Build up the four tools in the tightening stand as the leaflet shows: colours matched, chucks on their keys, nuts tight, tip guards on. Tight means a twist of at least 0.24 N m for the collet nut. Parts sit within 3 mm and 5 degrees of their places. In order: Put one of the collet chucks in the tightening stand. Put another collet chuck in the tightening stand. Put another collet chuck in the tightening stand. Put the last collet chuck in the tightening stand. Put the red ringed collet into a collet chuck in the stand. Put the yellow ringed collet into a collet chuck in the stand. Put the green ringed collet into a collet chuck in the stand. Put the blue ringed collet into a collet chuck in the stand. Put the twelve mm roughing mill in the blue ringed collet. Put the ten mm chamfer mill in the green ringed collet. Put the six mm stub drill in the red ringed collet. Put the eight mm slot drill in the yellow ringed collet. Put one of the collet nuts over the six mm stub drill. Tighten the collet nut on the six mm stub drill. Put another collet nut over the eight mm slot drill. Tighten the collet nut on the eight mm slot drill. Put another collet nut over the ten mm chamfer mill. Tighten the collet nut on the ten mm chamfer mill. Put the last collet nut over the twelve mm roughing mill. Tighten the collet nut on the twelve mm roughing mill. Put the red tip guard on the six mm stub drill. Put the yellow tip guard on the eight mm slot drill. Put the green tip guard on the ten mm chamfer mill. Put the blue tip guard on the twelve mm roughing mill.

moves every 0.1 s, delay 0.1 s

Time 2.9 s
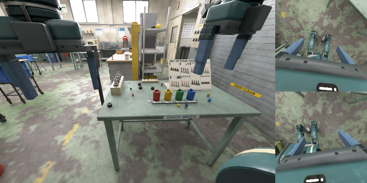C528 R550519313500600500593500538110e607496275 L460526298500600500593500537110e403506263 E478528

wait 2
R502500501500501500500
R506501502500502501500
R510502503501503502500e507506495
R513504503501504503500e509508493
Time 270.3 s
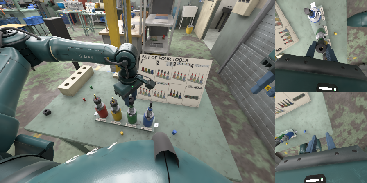C546 R598557303500600499595500469031e632526240 L493590319500600500434500425033e417529318 E512546

L500505500
L500506500
L500506500
L500505500
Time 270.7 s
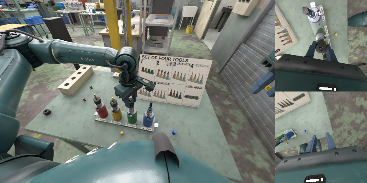C546 R598557303500600499595500469031e632526240 L493592319500600500434500425033e417531318 E512546

L500505500
L500506500
L500506500
L500505500
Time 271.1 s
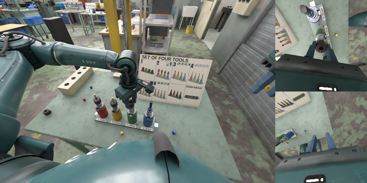C546 R598557303500600499595500469031e632526240 L492595319500600500434500425033e417532319 E512546

L500505500
L500505500e501499500
L500506500
L500505500
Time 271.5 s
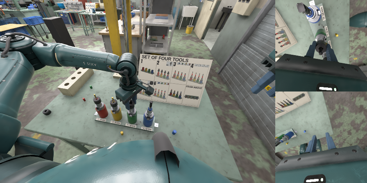C546 R598557303500600500595500469031e632526241 L493596319500600500434500425033e417532319 E512546

L500500500
hold
hold
hold
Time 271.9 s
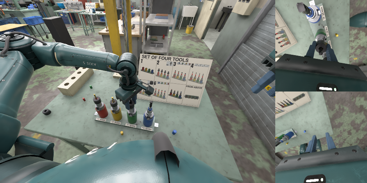C546 R598557303500600500595500469031e632526240 L492596319500600500434500425033e417532319 E512546

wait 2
L501494500
L501487499
L501480500
L501476500
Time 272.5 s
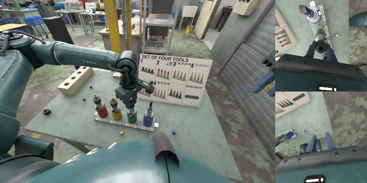C546 R598557303500600499595500469031e632526240 L493593319500600500434500425033e417529318 E512546

L501476501
L500478501
L500481500
L499485499
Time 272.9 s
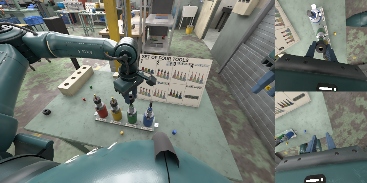C546 R598557303500600499595500469031e632526240 L493582319500600500434500425033e417525318 E512546

L499489500
L500493500
L500496500
hold
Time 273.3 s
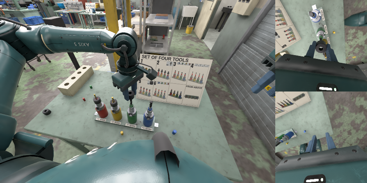C546 R598557303500600499595500469031e632526240 L493579319500600500434500425033e417524317 E512546

hold
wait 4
L500501500
L501503501500501500500
L501505501
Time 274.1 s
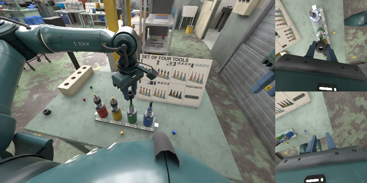C546 R598557303500600500595500469031e632526240 L493579319500600500434500425033e417524317 E512546

L500505501
L500505500
L500505500
L500506499
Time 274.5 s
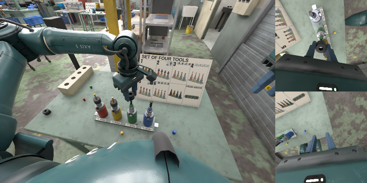C546 R598557303500600499595500469031e632526240 L493582319500600500433500426033e417525318 E512546

L500506500
L500506500
L501505500
L501505500
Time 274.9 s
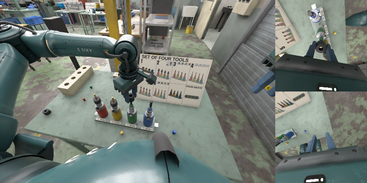C546 R598557303500600499595500469031e632526240 L493584319500600500433500426033e417526318 E512546

L500505500
L500506500
L500506500
L500506500
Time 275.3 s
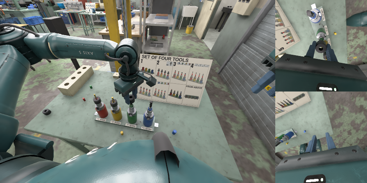C546 R598557303500600499595500469031e632526240 L493587319500600500433500426033e418528318 E512546

L500505500
L500505500
L500505500
L500505500
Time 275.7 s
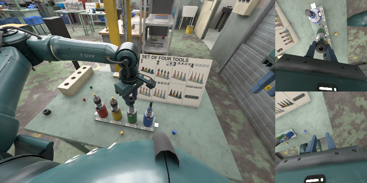C546 R598557303500600499595500469031e632526240 L493589319500600500433500426033e418529318 E512546

L500505500
L499506500
L499506500
L500505500
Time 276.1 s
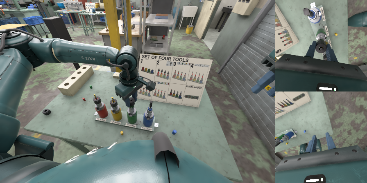C546 R598557303500600499595500469031e632526240 L493592319500600500433500426033e417530318 E512546

L500505500
L500505500
L499505500
L499505500
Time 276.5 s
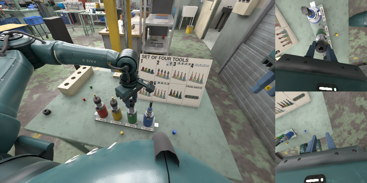C546 R598557303500600499595500469031e632526240 L493594319500600500433500426033e417531319 E512546

L500506500
L500506500
L500505501e501499500
L499505500
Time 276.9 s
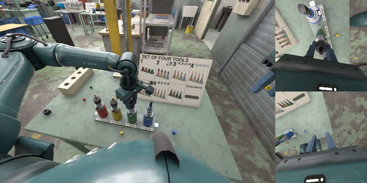C546 R598557303500600499595500469031e632525240 L493596319500600500433500426033e418532319 E512546

R500500500 L499504500
L499504500
L499503501
hold
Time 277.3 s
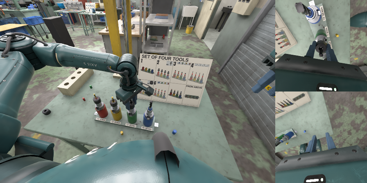C546 R598556303500600500595500469031e632525241 L493597319500600500433500426033e418532319 E512546

L499500501
hold
L499502501
L499503501
L500500500
hold
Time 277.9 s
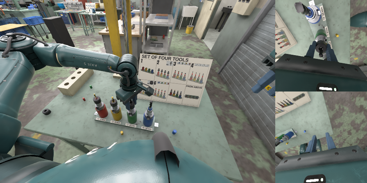C546 R598556303500600500595500469031e632525241 L493597319500600500433500426033e418532319 E512546

L499500501
hold
hold
hold
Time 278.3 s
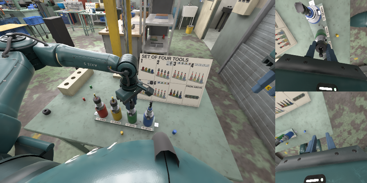C546 R598556303500600499595500469031e632525241 L493597319500600500433500426033e417532319 E512546

L499500501500518500500
L499500501500537500500
L499501501500549500500
L499501500500554500500
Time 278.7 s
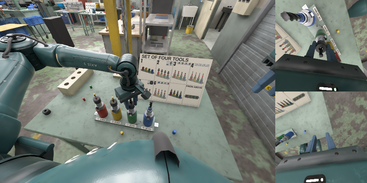C546 R598556303500600500595500469031e632525241 L493597319500600499408500462033e417533319 E512546

L499501500500556500500e501499500
L500500500500556500500
L500500500500556500500
L500500500500556500500
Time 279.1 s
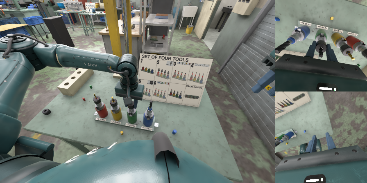C546 R598556303500600499595500469031e632525241 L492597318500600500409500542033e418533319 E512546

L500500500500556500500
L500500500499555500500e501499500
L500500500499555500500e502498500
L501500500499556500500e502500501
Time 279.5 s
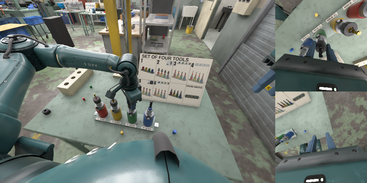C546 R598556303500600499595500469031e632525241 L492597318500600499468500595033e418533319 E512546

L501500500500556500500e501501501
L500501500500556500500e500501500
L500500500500556500500e500501500
L500500500499556500500e501501500
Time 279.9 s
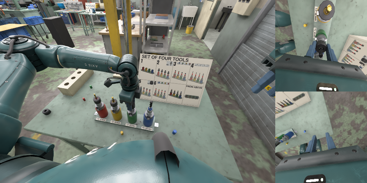C546 R598556303500600500595500469031e632526240 L492598319500600500557500582033e418534319 E512546

L500500500500556500500e501500500
L500500500500556500500e501501500
L500500500500556501500e502500501
L500500500500556501500e501500501
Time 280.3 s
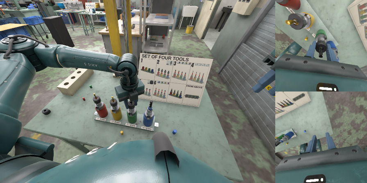C546 R598556303500600500595500469031e632525240 L492598319500600500597500524033e418534319 E512546

L500501499500556501500e501500501
L500501499500555501500e499501500
L500501499500556501500e499501500
L500501499500555500500e500501500
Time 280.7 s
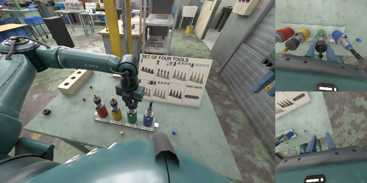C546 R598555303500600499595500469031e632525241 L492596320500600500583500445033e418533319 E512546

L500501500500551500500
L500501500500545500514
L500501500500527500509
L500501500500510500500
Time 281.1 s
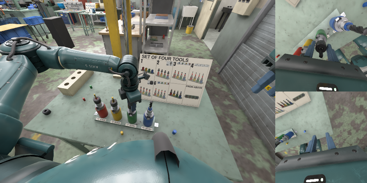C546 R598557303500600499595500469031e632526240 L493598319500600500536500407042e418535319 E512546

L500500500
L500500500500496500500
L500499500500478500500
L499499500500460500500
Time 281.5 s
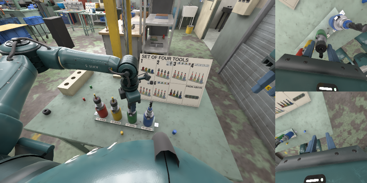C546 R598557303500600499595500469031e632525240 L492598319500600500554500416042e418535319 E512546

L499500500500449500500e501497500
Re500500500 L499501500501445500500e500496500
L500500500501444500500
L500500500500444500500
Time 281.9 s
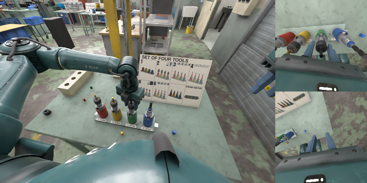C546 R598557303500600499595500469031e632526240 L492598319500600501595501470042e418535319 E512546

L500498500500443500500
L500500500500443500500
L500500500500444500500e501497500
L500500500500444500500e501496500
